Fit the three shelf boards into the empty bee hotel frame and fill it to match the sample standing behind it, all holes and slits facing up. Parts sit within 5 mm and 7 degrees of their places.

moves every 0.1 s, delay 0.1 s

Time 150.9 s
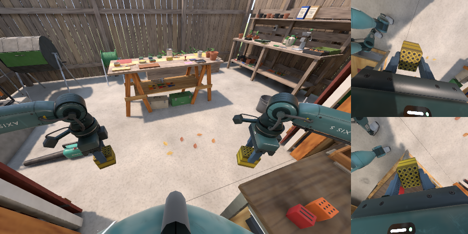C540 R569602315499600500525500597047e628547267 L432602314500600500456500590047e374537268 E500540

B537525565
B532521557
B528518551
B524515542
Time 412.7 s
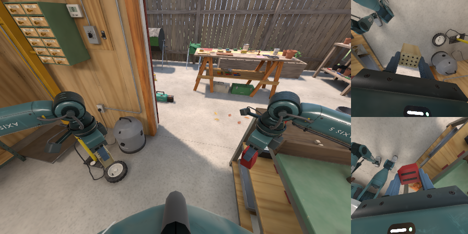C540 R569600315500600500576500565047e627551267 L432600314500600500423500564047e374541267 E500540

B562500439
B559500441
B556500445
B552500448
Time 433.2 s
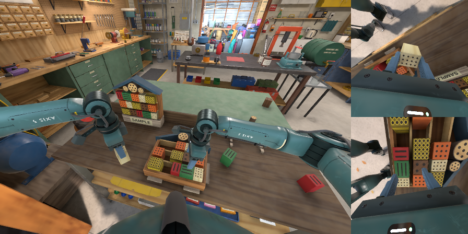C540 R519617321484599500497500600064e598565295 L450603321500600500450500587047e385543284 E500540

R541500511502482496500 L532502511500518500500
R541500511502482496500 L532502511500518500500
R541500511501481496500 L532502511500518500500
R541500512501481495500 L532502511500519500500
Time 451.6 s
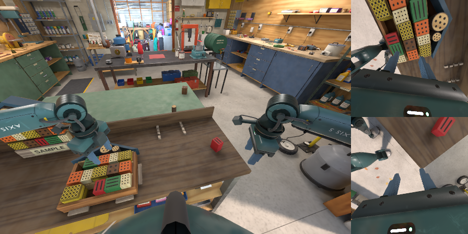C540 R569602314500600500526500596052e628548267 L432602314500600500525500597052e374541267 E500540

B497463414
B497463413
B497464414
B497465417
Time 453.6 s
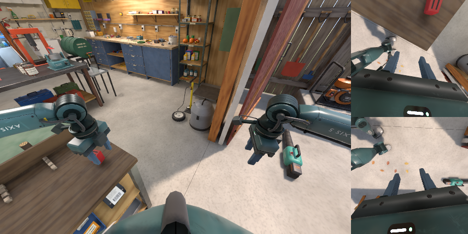C540 R569602315500600500526499596052e628549268 L432602314500600501524499597052e375541268 E500540

B537486497
B545484497
B552481496
B558478496
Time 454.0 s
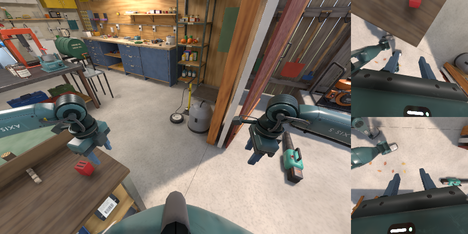C540 R569602315500600500526500596052e628549268 L432602314500600501525499597052e374541268 E500540

B562477496
B565476496
B566476495
B566475495
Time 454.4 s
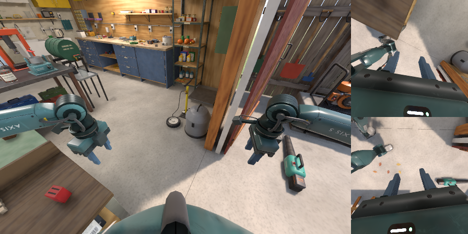C540 R569602315500600500526500596052e628548267 L432602314500600500525500597052e374541268 E500540

B564476495
B561477496
B557479496
B551481497
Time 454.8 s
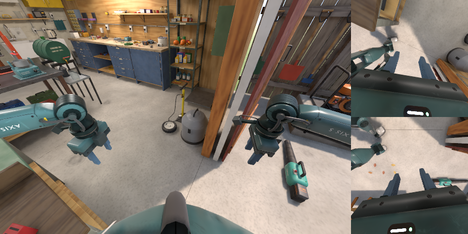C540 R569602314500600500526500596052e628548267 L432602314500600500524500597052e374541267 E500540

B544484497
B536487497
B527490498
B518493499
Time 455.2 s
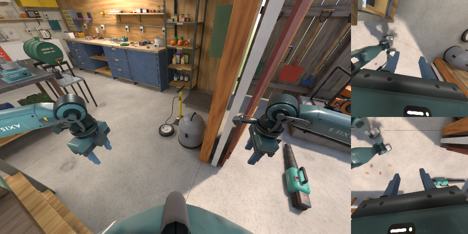C540 R569602314500600500526500596052e628548267 L432602314500600500524500597052e374541267 E500540

B508497500
B504499503
B507498509
B514496517
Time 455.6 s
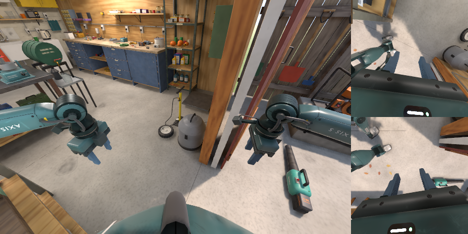C540 R569602315500600500526500596052e628549268 L432602314500600501525499597052e374541268 E500540

B521494526
B528493535
B534491542
B539490549
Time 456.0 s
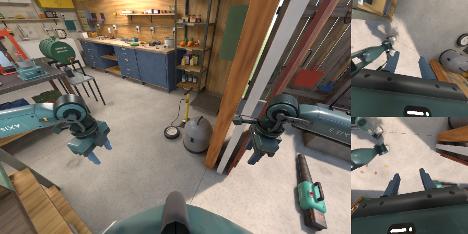C540 R569602315500600500526500596052e628548268 L432602314500600501524499597052e374541268 E500540

B544489556
B549489561
B553488567
B557487572
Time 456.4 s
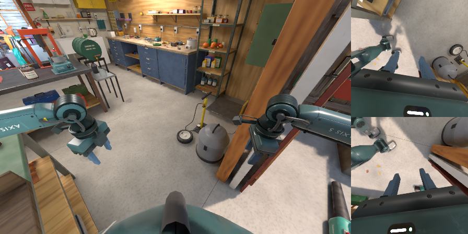C540 R569602315500600500526500596052e628548268 L432602314500600501524499597052e374541268 E500540

B560487576
B563487580
B566486584
B567486584
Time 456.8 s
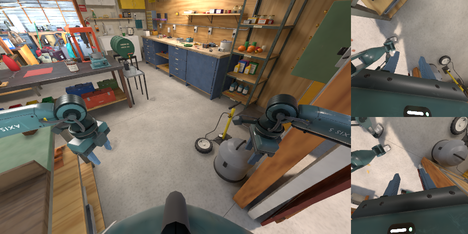C540 R569602314500600500526500596052e628548267 L432602314500600500524500597052e374541267 E500540

B568485585
B568486586
B567486586
B566486583
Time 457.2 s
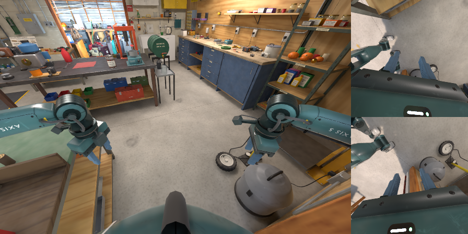C540 R569602314500600500526500596052e627548267 L432602314500600500524500597052e374541267 E500540

B565486582
B562486579
B559487576
B555488570
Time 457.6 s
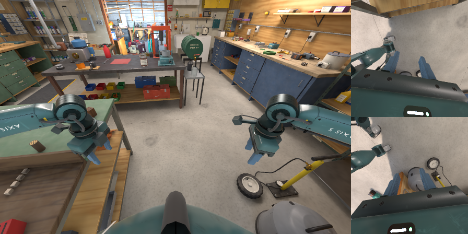C540 R569602314500600500526500596052e627548267 L432602314500600500524500597052e374541267 E500540

B551488565
B547489560
B542490553
B537491547
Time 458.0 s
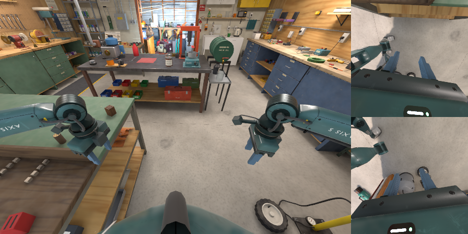C540 R569602314500600500526500596052e627548267 L432602314500600500524500597052e374541267 E500540

B531492539
B525493532
B519495524
B512496516
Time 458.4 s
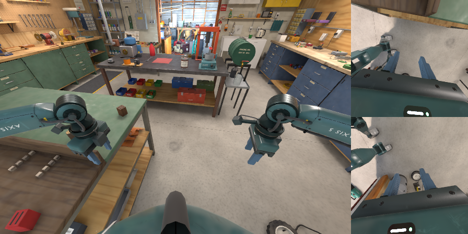C540 R569602314500600500526500596052e628548267 L432602314500600500525500597052e374541267 E500540

hold
hold
hold
hold
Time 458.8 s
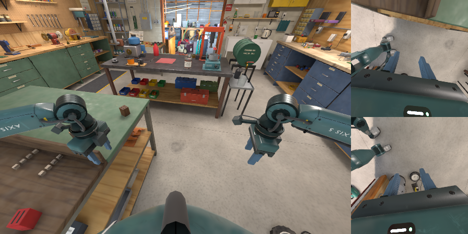C540 R569602315500600500526500596052e628548268 L432602314500600500524500597052e374541268 E500540

hold
hold
hold
hold
B503499504
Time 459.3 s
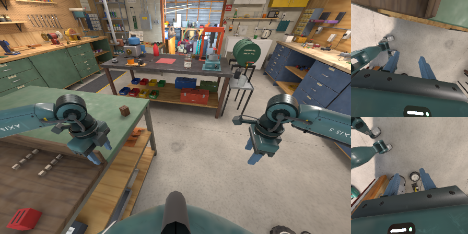C540 R569602315500600500526500596052e628548267 L432602314500600500524500597052e374541267 E500540

B510498513
B519496525
B528494536
B536492546
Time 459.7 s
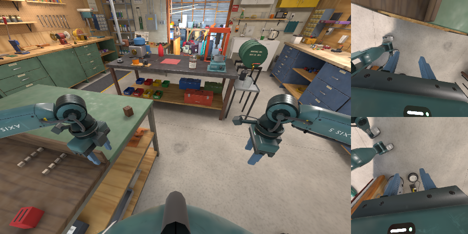C540 R569602315500600500526500596052e628548268 L432602314500600501524499597052e374541268 E500540

B543491555
B549490563
B555489570
B559489575
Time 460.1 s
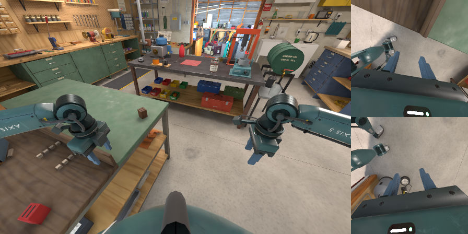C540 R569602315500600500526500596052e628548268 L432602314500600501524499597052e374541268 E500540

B562489579
B563489581
B564489582
B563489581
